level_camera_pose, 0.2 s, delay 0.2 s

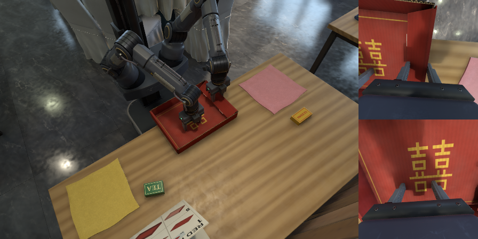R -10 912 568, 0 100 0, 84 0 55, 70. L 124 881 707, 3 100 2, 84 -4 54, 43. Base. Camera 1706, -7 83 55, 100 8 0
R498728392500600500584500555070 L531720427503600502584496554043 B500500500

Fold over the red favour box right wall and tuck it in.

R497730392500600499584500555070 L532723427508600506584490554038
